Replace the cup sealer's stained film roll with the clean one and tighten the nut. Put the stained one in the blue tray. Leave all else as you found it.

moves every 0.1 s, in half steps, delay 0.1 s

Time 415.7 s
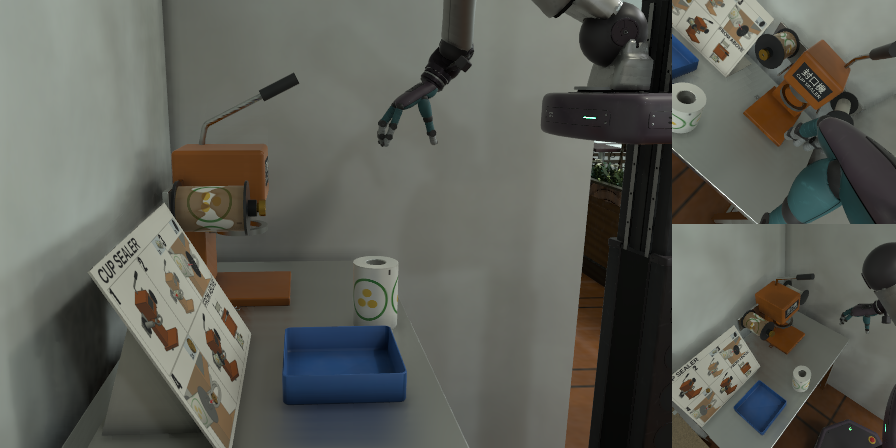C512 R541529605500600500403500474096t515488623i521606624m504606625r487607622l472604602e559422549

Rm502500500r502438474l505451500
Ri502500500r502444453l507437475
Rr503468451l505456455
Rl503483458
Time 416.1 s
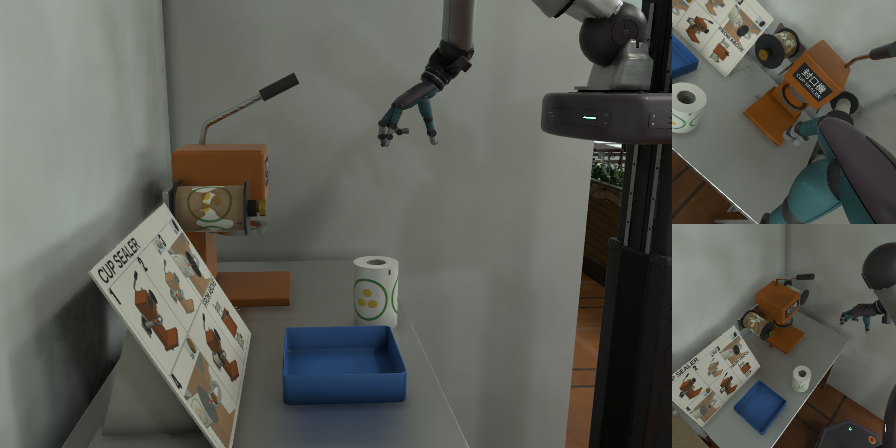C512 R542529605500600500403500474096t515488623i523605624m506606625r490542587l477545593e559422549

Rr500499491l500499479
Rr501500498l501500496
R503498500500498503500t500510501i500486501m500489500r500501496l501501498
R503496500499494507500t500512501i500485501m500488500r500501496
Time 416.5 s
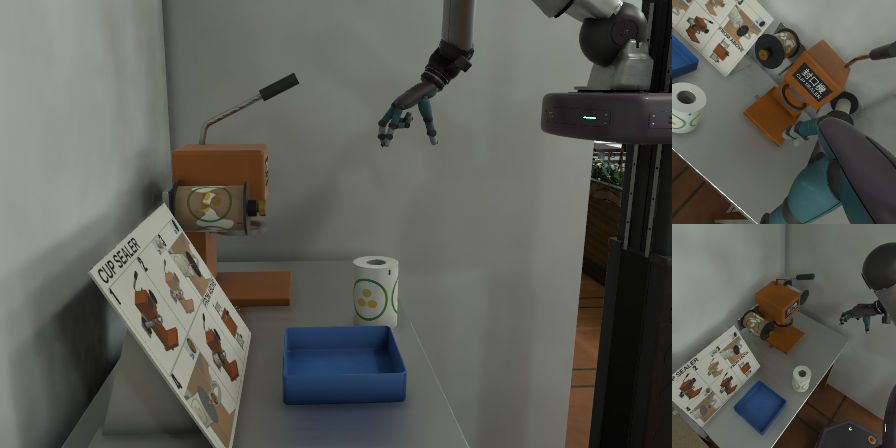C512 R542529605500600500403500474096t515488623i524605624m506606625r490539570l479538562e559422549

R501496499498486514500t500513501i500487500m500488500
R501498496498478523500t500512500i500490500m500488500l500500499
R500500492498466531500t500511500i500495500m500489500
R498500485500456541500t500505500i500495500m500495500
